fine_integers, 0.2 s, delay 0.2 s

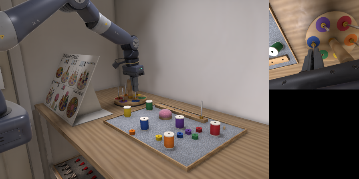R 702 28 83, 9 -1 -100, 13 99 0, 4. Base. Camera -19 -650 333, 70 67 -25, 68 -73 -5
70180,2835,8326,2042,30469,-63,414,0,0,0

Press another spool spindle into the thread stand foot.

70120,2822,7539,2061,30463,-60,0,6,19,0
